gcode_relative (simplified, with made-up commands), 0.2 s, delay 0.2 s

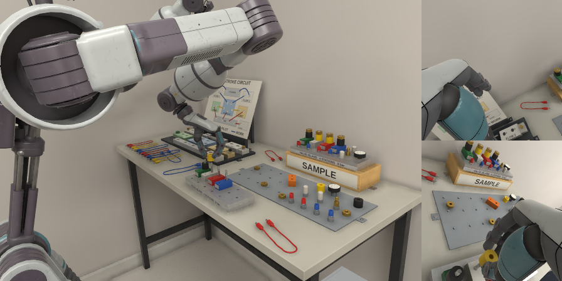R 559 43 981, 2 -3 -100, 63 -78 3, 18, tips 21 39 153, 34 77 154, 9 77 153. L 752 159 1326, 0 0 -100, -100 0 0, 119, tips 22 14 152, 30 -130 154, 6 -130 154. Camera -125 -869 1372, 58 76 -29, 78 -62 -7

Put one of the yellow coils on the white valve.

T1 G91 G1 X-0.9 Y-1.1 Z-5.3 A0.8 B-1.4 C0.0 S2.9
T2 G91 G1 X0.0 Y-0.1 Z0.0
